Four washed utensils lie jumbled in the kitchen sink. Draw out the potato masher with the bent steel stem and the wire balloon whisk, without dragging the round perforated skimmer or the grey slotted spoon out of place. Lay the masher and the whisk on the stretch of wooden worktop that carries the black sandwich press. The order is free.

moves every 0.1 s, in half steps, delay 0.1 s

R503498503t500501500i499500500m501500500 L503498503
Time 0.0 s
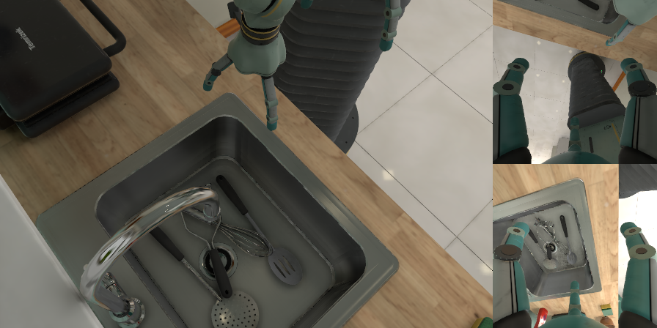C564 R515654365500600500600500493142t500418647i571541647m429541647e466606415 L554615380500600500400500507142t500582647i571459647m429459647e619572402

R499504491496500499500t500509500i492496500m508496500
R492516469492500499500t500512500i490494500m510494500
R484530445486502497500t500511500i491494500m509494500
R478540426482502496500t500508499i491495499m509495499
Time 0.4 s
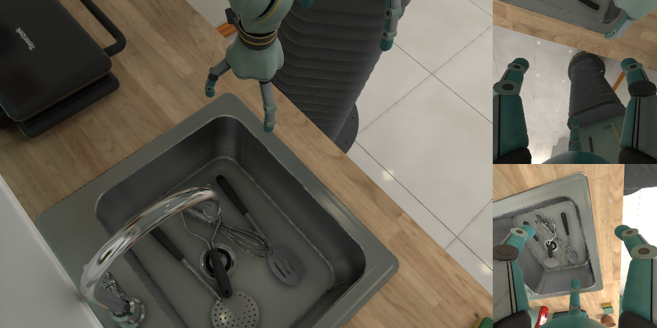C564 R514656361501600497600499493127t500428647i562536647m438536647e466607415 L554615380500600500400500507142t500582647i571459647m429459647e619572402

R476548415479502494500t500506500i491495500m509495500
R474550408476502496500t500505500i491495500m509495500
R472552407474502495500t500506500i490494500m510494500
R472552407474502495500t500507500i490494500m510494500
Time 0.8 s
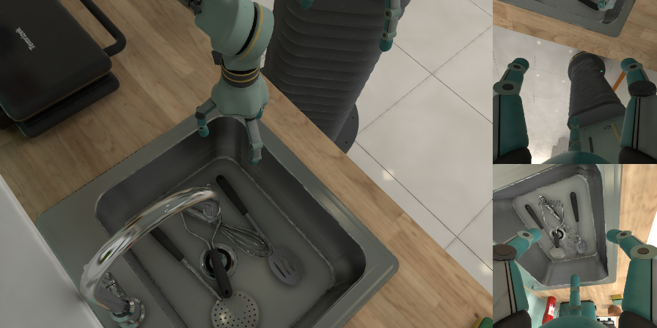C564 R509665344504599484600495492106t500436647i552530647m448530647e467614413 L554615380500600500400500507142t500582647i571459647m429459647e619572402

R472552407474502495500t500508500i490494500m510494500
R473552405474504495500t500508500i490494500m510494500
R474550408474504495500t500508500i490494500m510494500
R475548412474502495500t500508500i490494500m510494500
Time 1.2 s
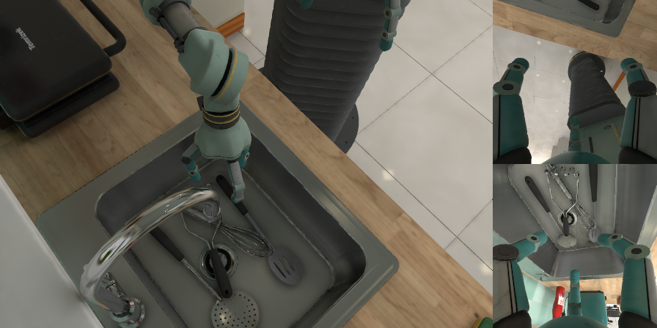C564 R503676326507595469599490491081t500446647i540523647m460523647e470624410 L554615380500600500400500507142t500582647i571459647m429459647e619572402

R478540426478502496500t500508500i489494500m511494500
R483532443482502496500t500511500i490494500m510494500
R492518465488502498500t500512500i495497500m505497500
R497506484t500512500i496498500m504498500
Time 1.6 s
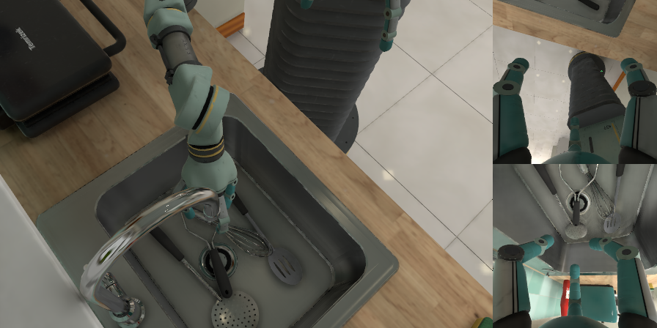C564 R499684312509590458599486492055t500457647i528516647m472516647e476631406 L554615380500600500400500507142t500582647i571459647m429459647e619572402

Rt500509500i499499500m501499500
R503496503t500507498i488493496m512493496
Rt500504500i499500500m501499500
Rt500507498i492496497m508496497
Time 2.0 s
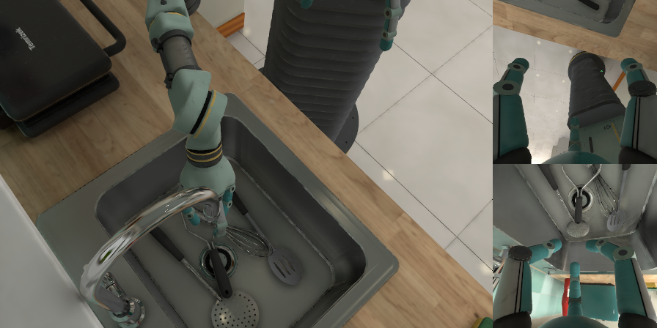C564 R498684311509590456599486492038t500469646i522512645m478512645e477633406 L554615380500600500400500507142t500582647i571459647m429459647e619572402

Rt500515495i485492493m515492493
Rt500500501i504502501m496502501
R504494506
R504492506t500492503
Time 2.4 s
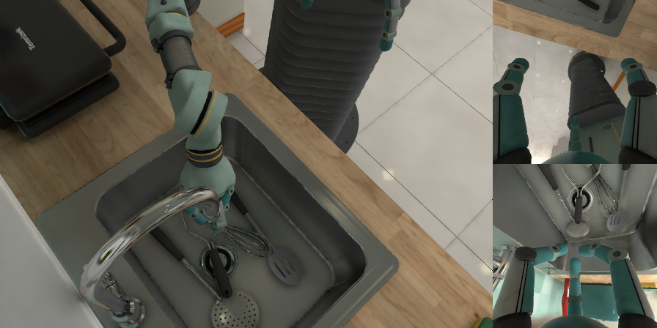C564 R498684311509590456599486492025t500476645i516510644m484509644e477633406 L554615380500600500400500507142t500582647i571459647m429459647e619572402

hold
R503494503
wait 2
R503498503 L503500503
R503506503e508512495 L503508503e496514499
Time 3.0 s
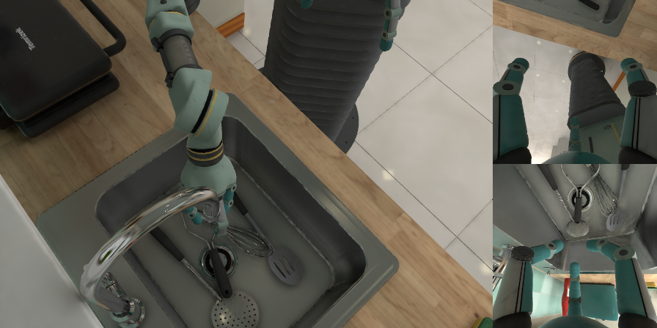C564 R499684311509590456599486492042t500471646i525514646m475514646e477633406 L554615380500600500400500507142t500582647i571459647m429459647e619572402

R503520503e508526495 L503520503e496528499
R502538505e508542495 L503538503e496544499
R503550503e508552495 L504550501e497554497
R501558503e508558496 L504558501e498560495
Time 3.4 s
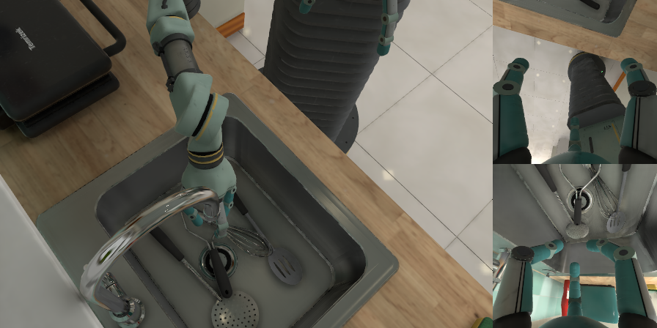C564 R499688311509590456599486492042t500471646i525514646m475514646e477636406 L554619380500600500400500507142t500582647i571459647m429459647e619576402

R501554503e508558495 L504556501e498558495
R503548503e508554496 L503550503e497554497
R503542503e508550495 L502544505e496550499
R503540503e508548495 L502542505e496550499
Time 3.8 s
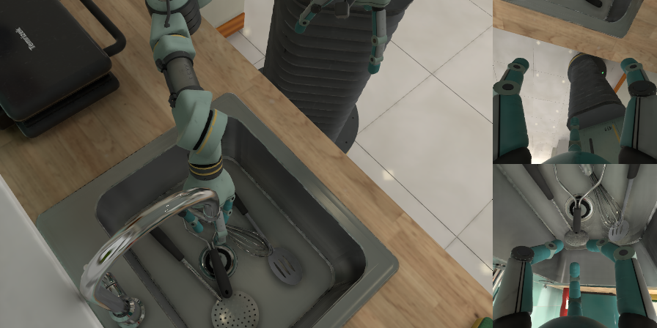C564 R499699311509590456599486492042t500471646i525514646m475514646e477647406 L554630379500600500400500507142t500582647i571459647m429459647e620587401

R501540503e508546495 L503542503e496548501
R503544503e508550495 L504546501e496550499
R503542503e508550496 L502544501e496550499
R503540503e508548496 L503542503e496548499
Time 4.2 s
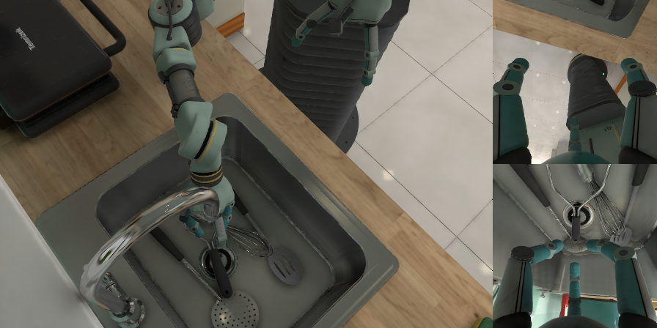C564 R499707311509590456599486492042t500471646i525514646m475514646e477655406 L554639380500600500400500507142t500582647i571459647m429459647e620595402

R503536503e508544495 L503538503e496546501
R501530503e508540495 L503530503e492542504
R501516503 L503516503e492528504
hold
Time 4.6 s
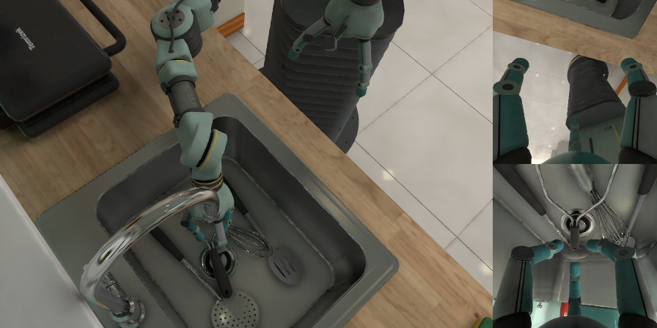C564 R499715311509590456599486492042t500471646i525514646m475514646e477664406 L555647380500600500400500507142t500582647i571459647m429459647e620603402

hold
hold
hold
hold
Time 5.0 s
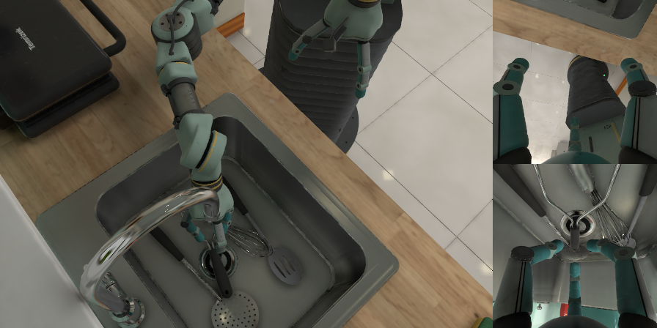C564 R499716311509590456599486492042t500471646i525514646m475514646e477665406 L554647380500600500400500507142t500582647i571459647m429459647e619604402

R504516495 L501500503
R507534488
R509548482
R508548479498500499500
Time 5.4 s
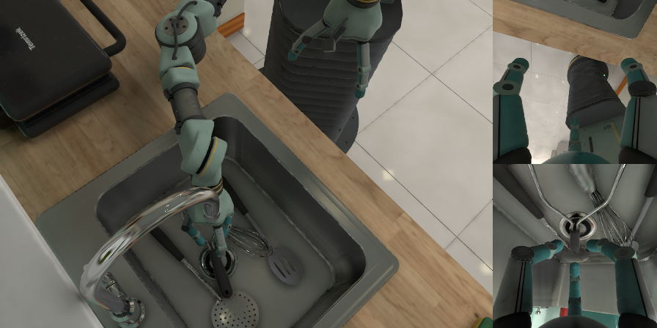C564 R499720309509590457599486492042t500471646i525514646m475514646e479666405 L554647380500600500400500507142t500582647i571459647m429459647e619605402

R507544481
R506542483
R506536483
R506532485
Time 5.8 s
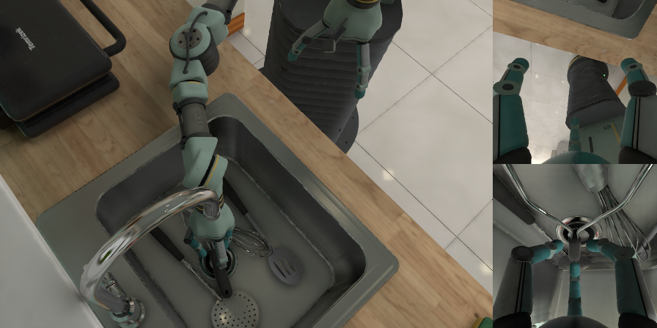C564 R500729305510589456599485492042t500471646i525514646m475514646e486671402 L554648380500600500400500507142t500582647i571459647m429459647e619605402

R505518493
R504506499
hold
hold
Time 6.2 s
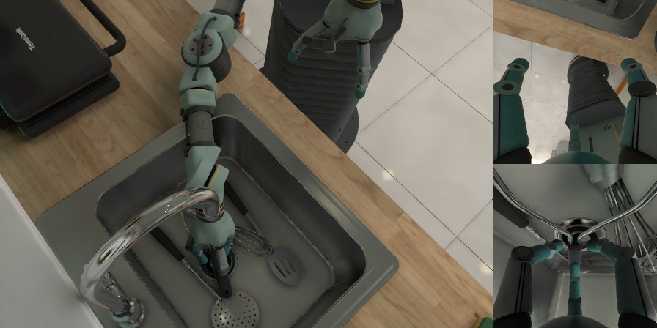C564 R501732303510589456599485492042t500471646i525514646m475514646e492673399 L554647380500600500400500507142t500582647i571459647m429459647e619605402

Rm500501500
Rt500509500i492495500m503499500
Rt500512501i493496502m506498500
Rt500513500m508497500
Rt500509500m509496500
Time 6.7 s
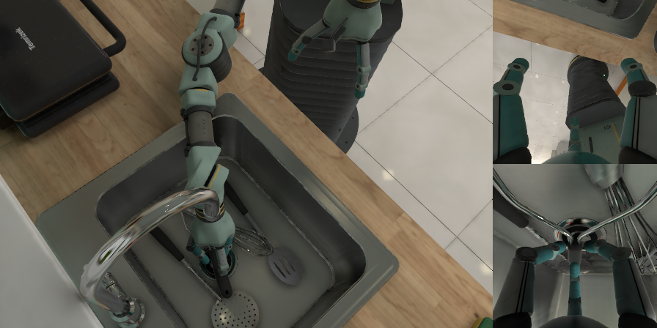C564 R501732303510589456599485492033t500478647i520512647m475514647e492673399 L554648380500600500400500507142t500582647i571459647m429459647e619605402

Rt500511498i498499500m510495499
Rt500514496m510494497
Rt500517494m510493495
Rt500518492m507493496
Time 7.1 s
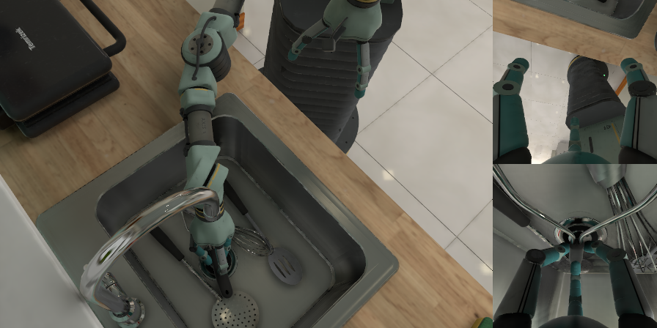C564 R500732303510589455599485492029t500484648i520512649m477515649e492673400 L554647380500600500400500507142t500582647i571459647m429459647e619605402

Rt500518490m505492496
Rt500516489m503490496
hold
hold
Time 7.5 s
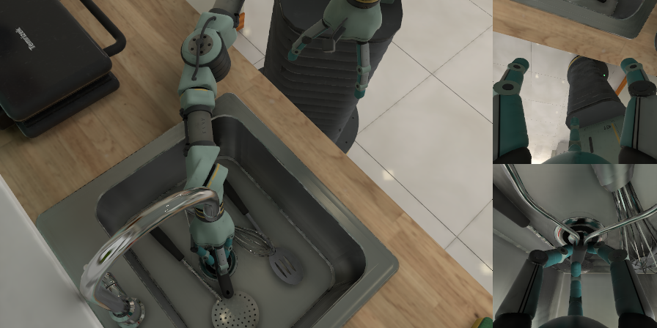C564 R500732303510589455598485492027t500489646i520516650m477515646e492673400 L554648380500600500400500507142t500582647i571459647m429459647e619605402

hold
hold
Rt500488507m499506502
Rt500476511 L503498503
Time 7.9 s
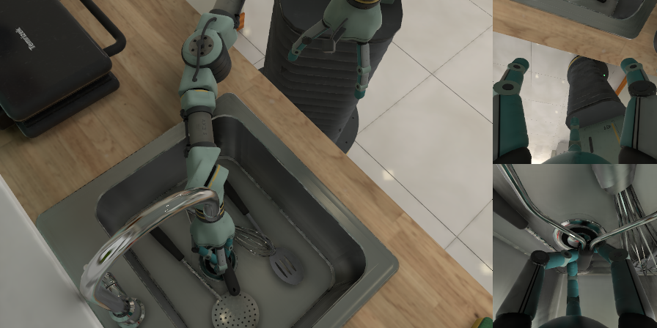C564 R501733303510589456599485492017t500499639i523515650m479506644e492673400 L554648380500600500400500507142t500582647i571459647m429459647e619605402

R502492507t500472511
R501490509t500489504m498507503
Rt500505498m498507502
Rt500512496m499507502
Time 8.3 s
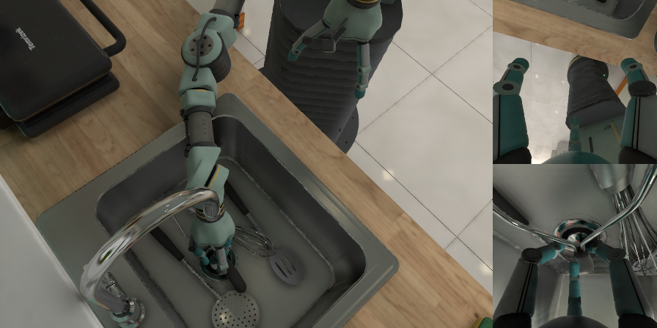C564 R500733303510589456599485492035t500473651i520511649m477513647e492673400 L554648380500600500400500507142t500582647i571459647m429459647e619605402

Rt500510496m500503500
Rm501499499
Rm502495498
Rt500501500m501495499
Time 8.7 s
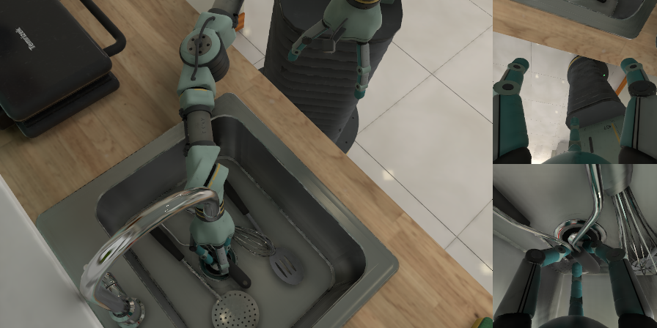C564 R500732303510589456599485492028t500485647i519511649m476518648e491673400 L554648380500600500400500507142t500582647i571459647m429459647e619605402

hold
R502490507
R504472508
R503452510
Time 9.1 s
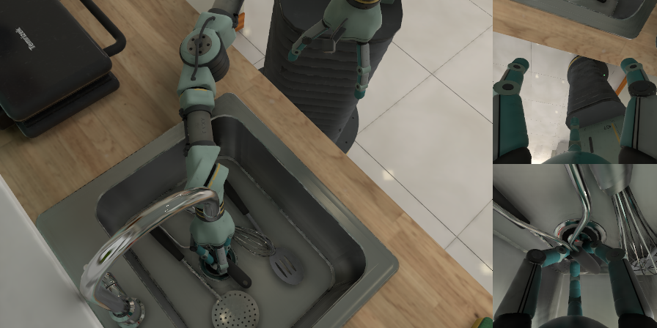C564 R500732303510589456599485492025t500486647i519510649m477513647e491673400 L554648380500600500400500507142t500582647i571459647m429459647e619605402

R505438508
R503438510
R505442508
R503452510
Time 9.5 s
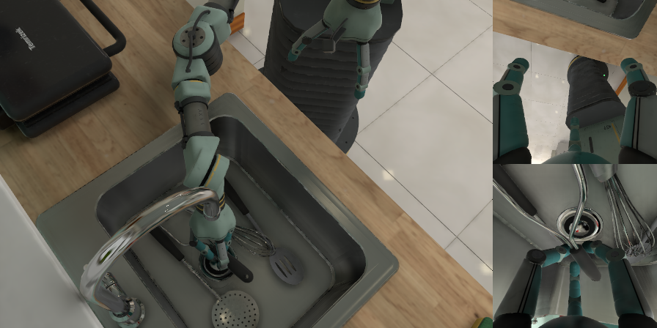C564 R501723304510589456599485492025t500486647i519511649m477513647e487668401 L554648380500600500400500507142t500582647i571459647m429459647e619605402

R504468508
Rt500501499m501501499
Rt500502499m501501500
hold
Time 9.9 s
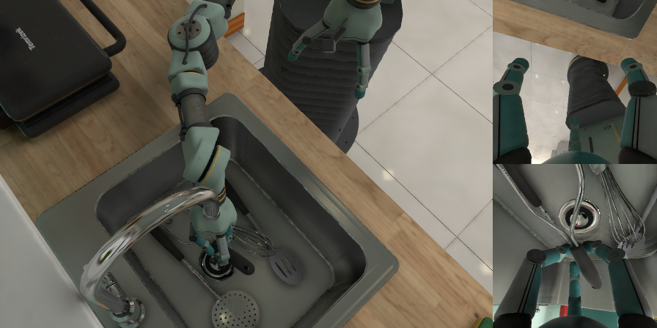C564 R501717305510589456599485492025t500486647i519511649m477513647e486665401 L554648380500600500400500507142t500582647i571459647m429459647e619605402

hold
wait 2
R503498503t500501500
Rt500499500
hold
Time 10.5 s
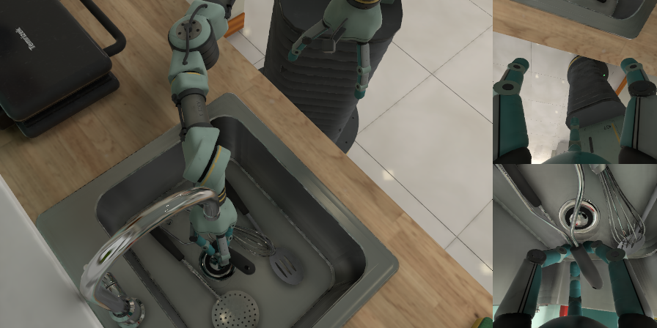C564 R501717304510589456599485492025t500487646i519511649m477514647e486665401 L554648380500600500400500507142t500582647i571459647m429459647e619605402

R503496503
Rm500499500
Rt500501500
hold
R501512503
R499532502t500502501
R500550500
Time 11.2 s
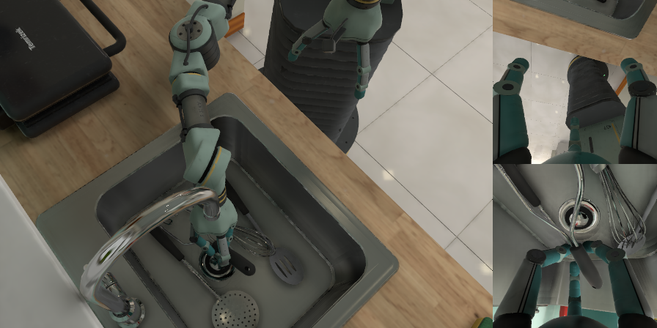C564 R501718304510589456599485492025t500486647i519511649m477513647e486665401 L554648380500600500400500507142t500582647i571459647m429459647e619605402

R500556500t500501500
R502554501t500500499
R501552503t500499498
R501534503t500498498
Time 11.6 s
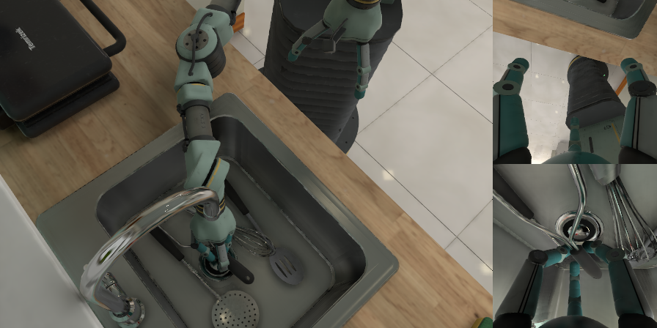C564 R501729303510589456599485492024t500488647i519511649m477513647e490671400 L554648380500600500400500507142t500582647i571459647m429459647e619605402

R501516503t500498499m500501500
Rt500500501
hold
hold
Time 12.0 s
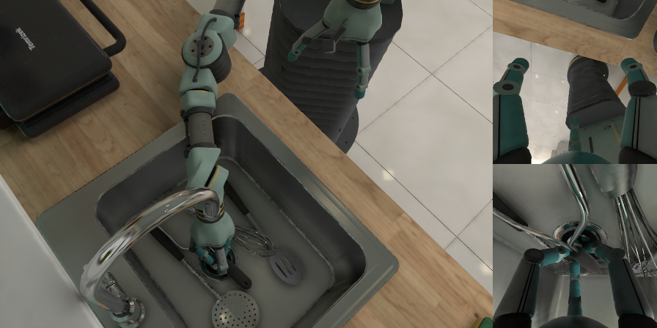C564 R500734303510589456599485492026t500486646i519511649m477513647e492673400 L554648380500600500400500507142t500582647i571459647m429459647e619605402

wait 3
R502494507
hold
R502494507
hold
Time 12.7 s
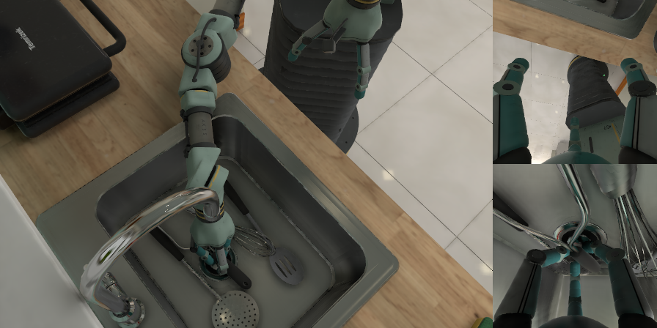C564 R500734303510589456599485492025t500486647i519511649m477514647e492673400 L554648380500600500400500507142t500582647i571459647m429459647e619605402

hold
Rt500490500i501501498m503498500
Rt500485500i507505497m498501500
Rt500486500i508505497
R502490505500502500500i508505498
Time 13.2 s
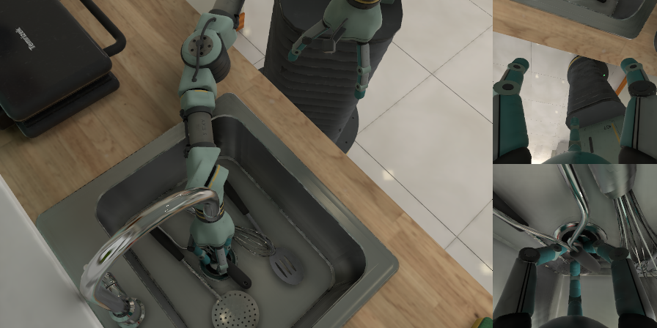C564 R500734303510589456599485492038t500474647i523514646m477514647e492673400 L554648380500600500400500507142t500582647i571459647m429459647e619605402

R501472509501502498500i503502500
R500454513501504496500i500500501
R496450516504512489500
R496458518505518481500
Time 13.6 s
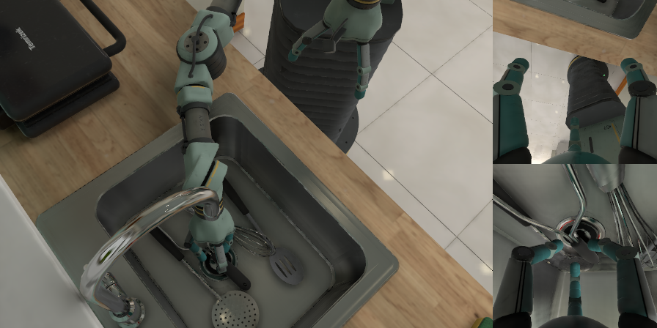C564 R500728304511589457598483488043t500471647i526515646m475515647e488670401 L554648380500600500400500507142t500582647i571459647m429459647e619605402

R495470519507524475500
R492478521508526473500
R493482519508526473500
R493486519510526474500
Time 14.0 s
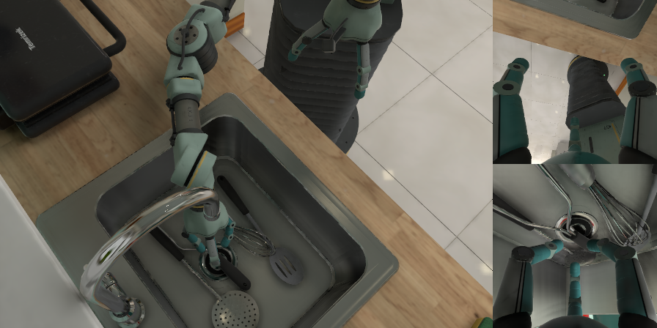C564 R499724307518589458591469474042t500471647i526515646m475515647e485669402 L554648380500600500400500507142t500582647i571459647m429459647e619605402

R493488519510526474500
R495490519508526473500
R495492519507524475500
R494492517506520479500
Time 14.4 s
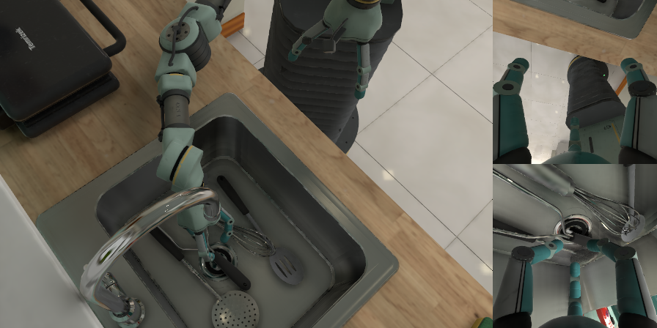C564 R497722309526587459579456457042t500471647i526515646m475515647e481670404 L554648380500600500400500507142t500582647i571459647m429459647e619605402

R497492514506516483500
R498492510504510489500
R502494507502506494500
hold
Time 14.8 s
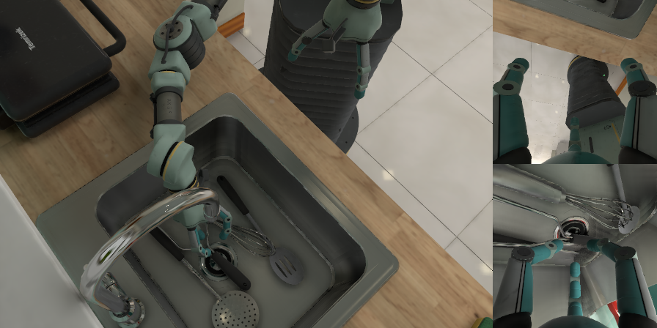C564 R496722311531586459570450449042t500471647i526515646m475515647e478671406 L554648380500600500400500507142t500582647i571459647m429459647e619605402

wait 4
R503498503
hold
hold
hold
R501514503500498500500
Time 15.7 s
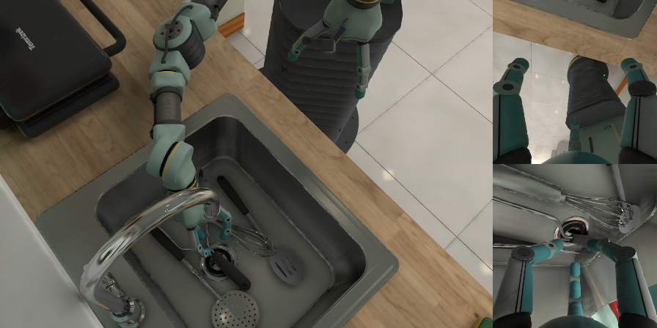C564 R496722311531586459569450448042t500471647i526515646m475515647e477671406 L554648380500600500400500507142t500582647i571459647m429459647e619605402

R500530500500496500500
R500544500
R502540501
R508532501
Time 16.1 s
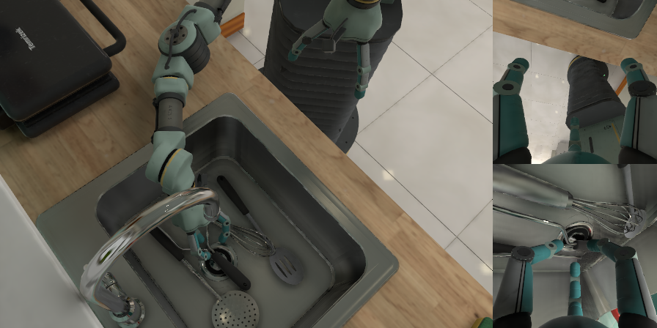C564 R496728311532586460570450449042t500471647i526515646m475515647e480673405 L554648380500600500400500507142t500582647i571459647m429459647e619605402

R514520497
R518510492
R521502489
R521498489
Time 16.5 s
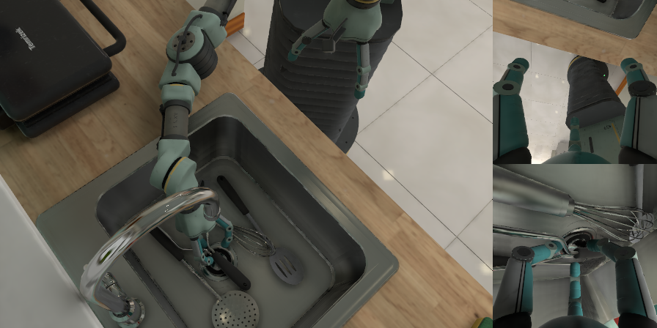C564 R498732308532586460570450449042t500471647i526515646m475515647e486675403 L554648380500600500400500507142t500582647i571459647m429459647e619605402

R520496492
R514490497
R508484501
R505484504
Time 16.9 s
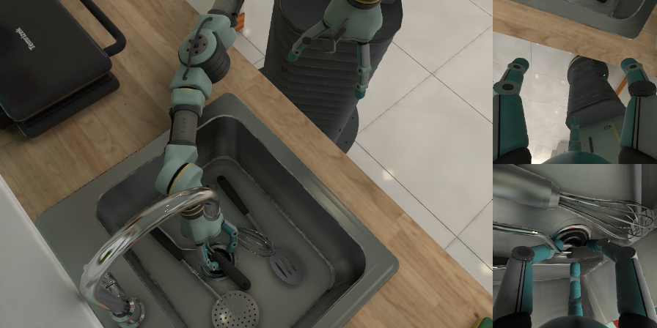C564 R501732306532586460570450449042t500471647i526515646m475515647e491674400 L554648380500600500400500507142t500582647i571459647m429459647e619605402

hold
hold
Rt500501499
Rt500502499
